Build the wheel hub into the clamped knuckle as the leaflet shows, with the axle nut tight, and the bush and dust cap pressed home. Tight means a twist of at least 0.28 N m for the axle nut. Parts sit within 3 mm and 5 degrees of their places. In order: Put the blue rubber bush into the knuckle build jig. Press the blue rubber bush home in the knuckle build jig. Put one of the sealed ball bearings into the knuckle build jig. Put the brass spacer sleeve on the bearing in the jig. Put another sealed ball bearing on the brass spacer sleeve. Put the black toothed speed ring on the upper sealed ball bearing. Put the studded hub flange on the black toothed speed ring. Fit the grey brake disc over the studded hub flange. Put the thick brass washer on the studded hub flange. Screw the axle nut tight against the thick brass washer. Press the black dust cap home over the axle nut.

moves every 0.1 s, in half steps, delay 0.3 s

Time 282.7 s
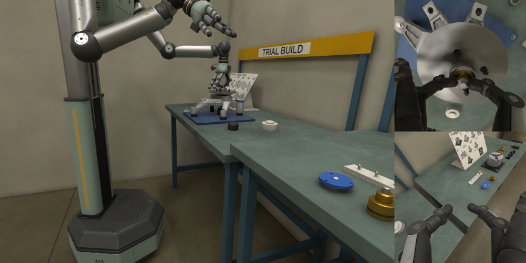C516 R527478441574553460452500412025t500478645i523600631m500521647r477602629e410491448 L541536604500600500574500567013t500520628i523409639m500489630r477404635e457483604

Li500506503
Lr500504502
Lr500504502
L498498502500508498500i500505502r500505503
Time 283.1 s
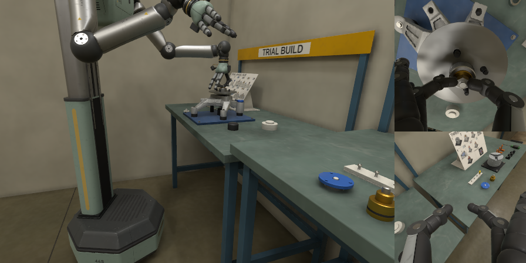C516 R527478441574553460452500412025t500478645i523600631m500521647r477602629e409491448 L541536604500600500574500567013t500520628i523413641m500489631r477411640e457483604

L498498502500516498500i500505502r500505503
L498500502500520500500
L498500502500520500500
L498500502500520500500
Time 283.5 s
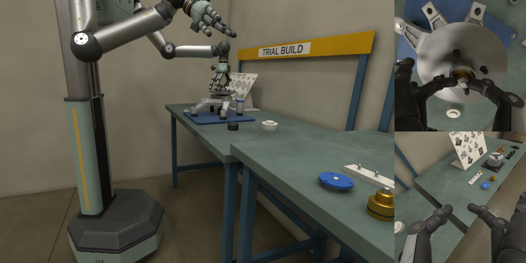C516 R527478441574553460452500412025t500478645i523600631m500521647r477602629e410491448 L541536604500600500577500564013t500520629i523419644m500489631r477416643e457483604

L498500502500520500500
L498500502500520500500
L498500502500520500500
L498500502500522498500
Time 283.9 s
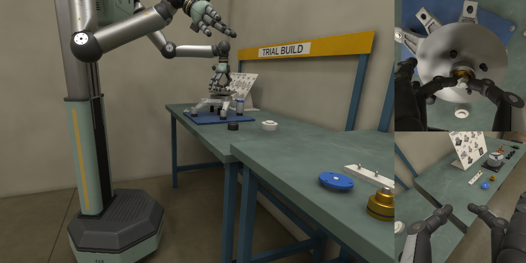C516 R527478441574553460452500412025t500478645i523600631m500521647r477602629e410491448 L541536604500600500585500553014t500520629i523421644m500488631r477419644e458482604

L498500502500520498500
L498500500500514500500
hold
L498500500
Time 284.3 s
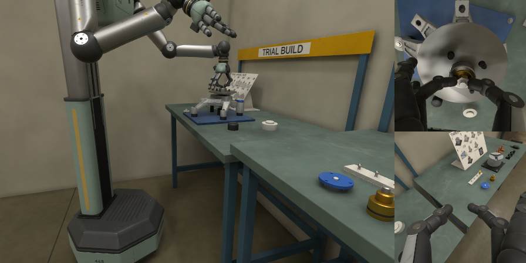C516 R527478441574553460452500412025t500478645i523600631m500521647r477602629e410491448 L541536604500600500591500541014t500521629i523421644m500488631r477419644e459481605

hold
Lt500487493i500501501m500522485
Lt500495498i500501500m500509496
Lt500501500i500500499m500501500
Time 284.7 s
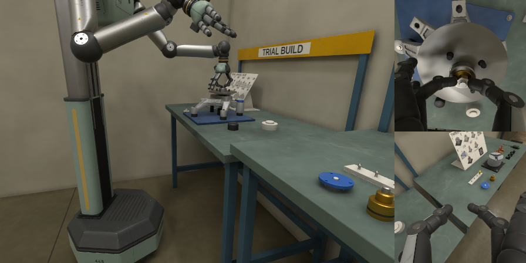C516 R527478441574553460452500412025t500478645i523600631m500521647r477602629e410491448 L541536604500600500592500539014t500521629i523421644m500488631r477419644e459481605

Li500499500m500499500
Lt500501500i500499500
Lt500501500m500499500
Lt500503499m500497500
Lt500507500i500492496m500491500r500493496
Lt500510500i500485491m500485499r500488493
